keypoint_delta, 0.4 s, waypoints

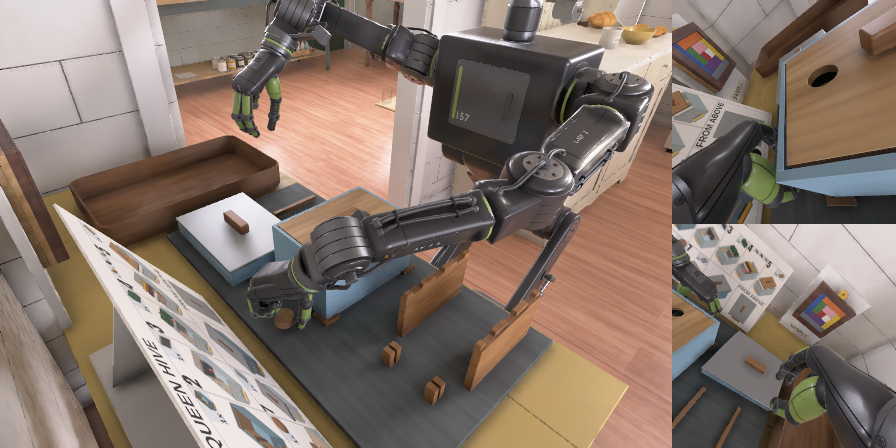R -145 320 790, 0 100 0, -75 0 -66, 25, tips 15 27 125, 24 66 126, 6 67 125, -10 40 66, -21 39 59. L -83 513 475, -3 100 2, 88 4 -48, 46, tips 15 -17 124, 24 -77 125, 6 -77 125, -10 -40 66, -21 -39 60. Base. Camera 549, 0 57 82, 100 0 0

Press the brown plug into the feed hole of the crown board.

R500500500503500503497500497t500500500i500500500m500500500r500500500l500500500 L500500500491500505510501495t500494500i500505500m500504500r500500500l500500499 B500500500
